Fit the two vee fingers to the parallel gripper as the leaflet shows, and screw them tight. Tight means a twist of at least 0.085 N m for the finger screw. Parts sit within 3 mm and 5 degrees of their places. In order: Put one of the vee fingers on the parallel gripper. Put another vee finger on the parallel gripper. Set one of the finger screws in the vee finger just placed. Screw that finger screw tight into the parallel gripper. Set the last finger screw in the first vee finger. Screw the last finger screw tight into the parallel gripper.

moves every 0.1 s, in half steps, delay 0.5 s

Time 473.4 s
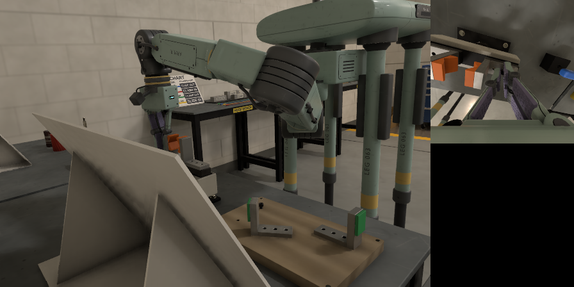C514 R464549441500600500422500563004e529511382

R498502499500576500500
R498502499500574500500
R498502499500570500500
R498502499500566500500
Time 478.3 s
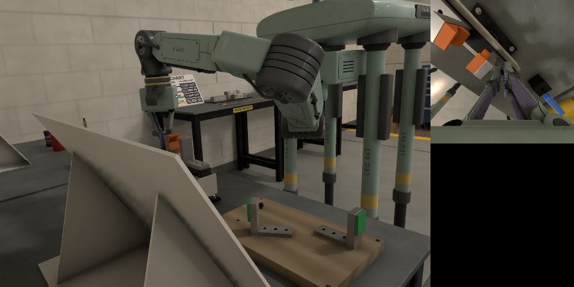C514 R465549441500600500401500515005e531507383

R499500498499604502500e500500500
R499500498499602502500e504494501
R498500499500598500500e500500500
R498500499500592500500e502494501
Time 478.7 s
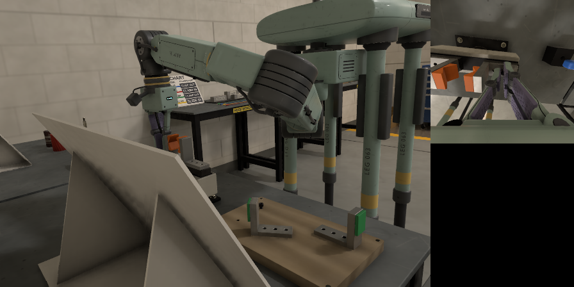C514 R464549441500600500435500576004e528512381

R500500500500584500500
R500500500500574500500e498504499
R500500500500546500500
hold
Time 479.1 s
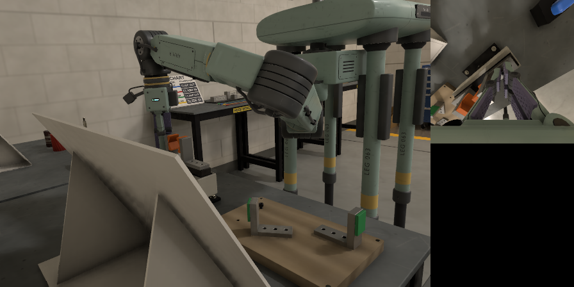C514 R464549441500600500517500599004e528512382

hold
hold
R501500498500500500514
R501500498500500500508
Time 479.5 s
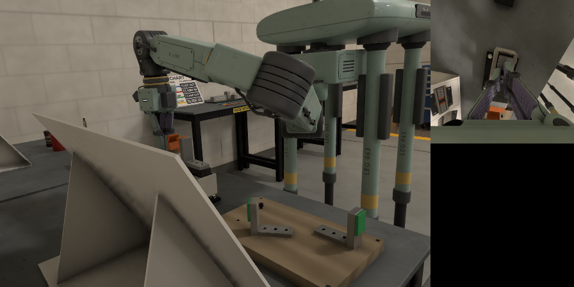C514 R464549441500600500568500573004e528512382

hold
hold
R500500500500482500500
R500500500500452500500
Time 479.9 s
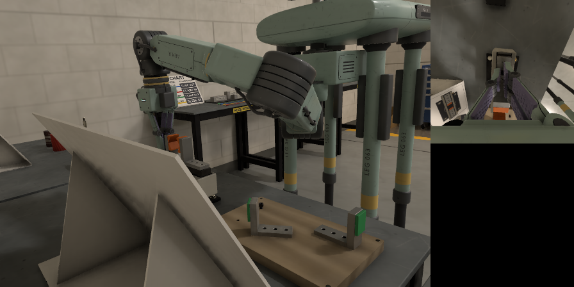C514 R464549441500600500570500571004e528513382

R500500500500428500500
R502500501500414500500
R502500501500408500500e521464508
R502498501500400500500e511478505
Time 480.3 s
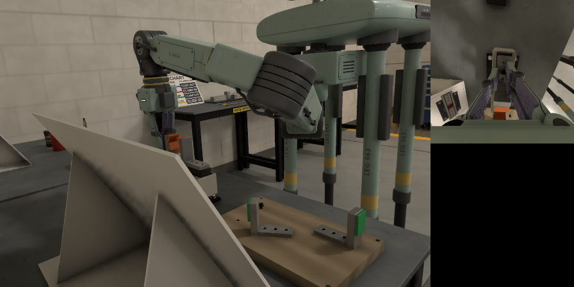C514 R464549441500600500569500572014e528513382

R502498501500398500500e502498499
R502500499500396500500e499508498
R502500501500394500500e501504498
R499500502500394500500e498504499
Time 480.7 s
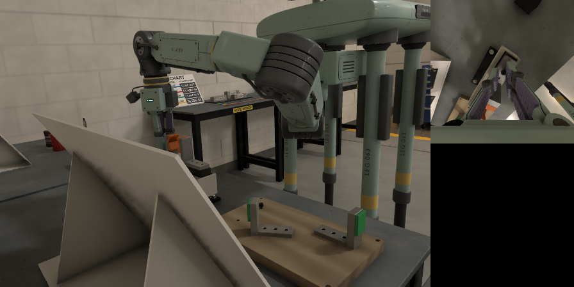C514 R464549441500600500520500598014e531506383

R499500502500400500500e501494502
R499500502500406500500e500500500
R502498501500412500500e502496501
R502500501500420500500e497504497
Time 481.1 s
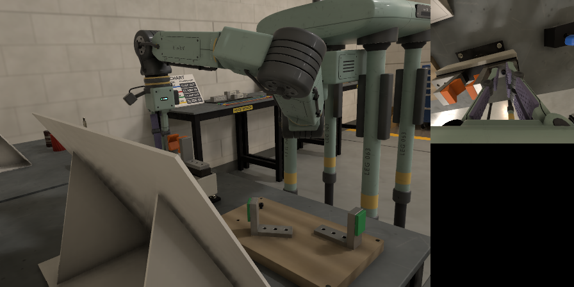C514 R465549441500600500438500578014e533504384

R500500500500440500500e495508496
R499500502500470500500
hold
hold
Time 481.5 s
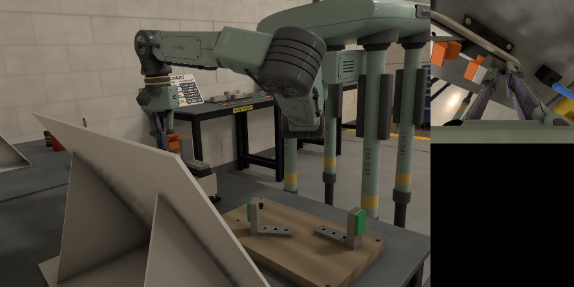C514 R465549441500600500403500525014e533503384

R500500500500500500486
hold
hold
hold
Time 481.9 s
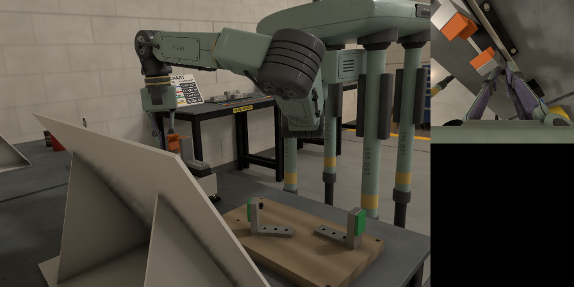C514 R465549441500600500400500490014e532504383

hold
hold
hold
hold
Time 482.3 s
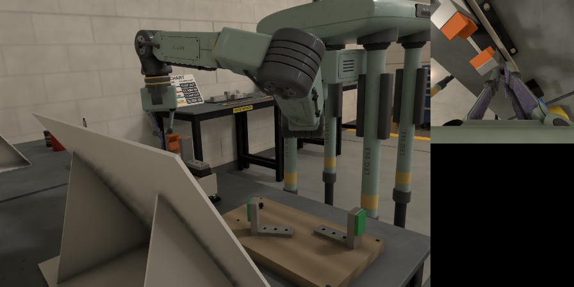C514 R464549441500600500400500490007e532504383

R500500500500532500500
R501500498500566500500
R501500498500582500500
R501502498500588500500
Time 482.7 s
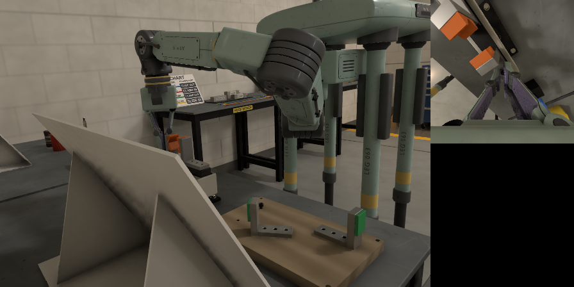C514 R465549441500600500400500490005e532504383

R501502498500596500500e488520497
R499500498500600500500e499498502
R499502498500602500500e498502501
R499502498500606500500e498504501
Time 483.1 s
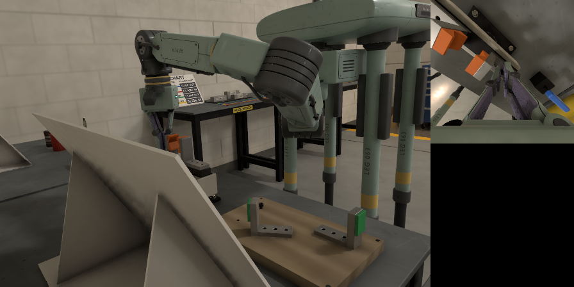C514 R465549441500600500402500522005e531507382

R499502498500604500500e496506501
R498502499500604500500e501496502
R498502499500598500500e498500499
R498502499499594502500e500496500
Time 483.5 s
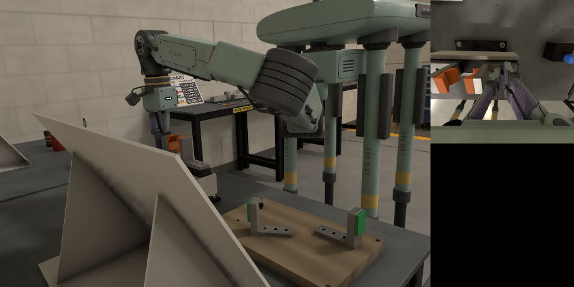C514 R464549441500600500442499582004e529511381

R498502499499586502500
R498502499500574500500e498504501
R500502500500544500500
hold
